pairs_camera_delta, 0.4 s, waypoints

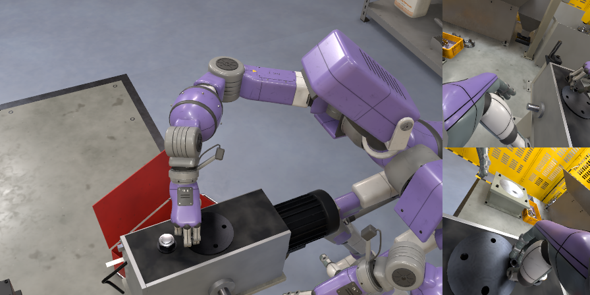R -70 198 1278, -5 70 72, 7 72 -69, 15, tips 16 32 124, 24 62 125, 6 61 125, -11 43 56. L 178 274 1168, -41 0 91, 69 -65 31, 96, tips 15 12 123, 21 -106 124, 4 -106 125, -13 -107 122. Camera 1690, 4 -70 -71

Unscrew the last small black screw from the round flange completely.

R: position x=+2 y=+0 z=+0 rotation rx=-2.2 ry=+31.3 rz=+31.3 grip=+2 thumb thumb_x=+0 thumb_y=+0 thumb_z=+0 index index_x=+0 index_y=+1 index_z=+0 middle middle_x=+0 middle_y=+1 middle_z=+0 ring ring_x=+0 ring_y=-1 ring_z=+2 | L: position x=+0 y=+0 z=+0 rotation rx=-0.1 ry=-0.1 rz=+0.0
